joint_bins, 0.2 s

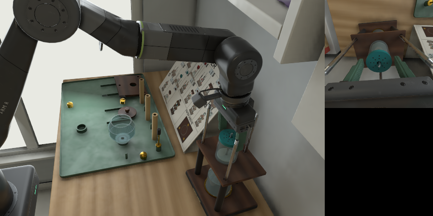R joints -1 46 53 0 73 -5, 715 -48 244, 12 1 -99, -11 99 0, 71. Torso joints 511. Base. Camera 416 -498 734, 19 76 -62, 97 -22 3

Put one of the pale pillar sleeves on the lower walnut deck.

129 120 137 130 126 125 165 128 128 128 128
